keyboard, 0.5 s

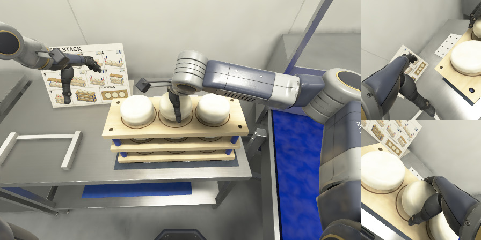R -17 432 400, 1 100 -4, -21 4 98, 96, tips 16 -13 122, 22 112 121, 4 108 125, -12 103 123, -28 102 104. L -302 367 427, 0 100 0, -29 0 -96, 96, tips 16 30 112, 21 -123 112, 4 -124 113, -12 -125 110, -29 -120 90. Base. Head 0 52. Camera 704, 0 79 62, 100 0 0

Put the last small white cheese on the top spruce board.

R> a1 f15 x3
